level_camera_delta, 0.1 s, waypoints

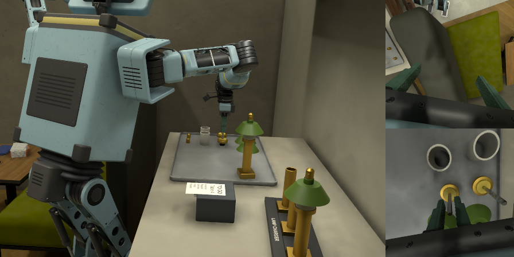R 155 479 1668, 0 100 0, 4 0 100, 19. L -375 169 1794, 0 100 0, -84 0 54, 110. Base. Camera 1382, 1 28 96, 100 -4 0

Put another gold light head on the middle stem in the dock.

R500500500500501500499 L500500500 B500500500
